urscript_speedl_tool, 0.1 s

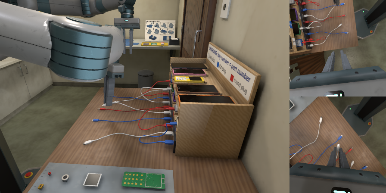R -152 342 633, -14 98 -11, -60 0 80, 11. L -92 207 945, -2 98 -21, -100 0 8, 24. Camera 416, 0 45 89, 100 0 0

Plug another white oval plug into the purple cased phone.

speedl(in_tool([-0.027, -0.034, -0.043, 0.12, 0.00, -0.68]), a=5) # right
rq_move(255) # right
speedl(in_tool([0.000, 0.000, 0.000, 0.00, 0.00, 0.00]), a=5) # left
rq_move(207) # left
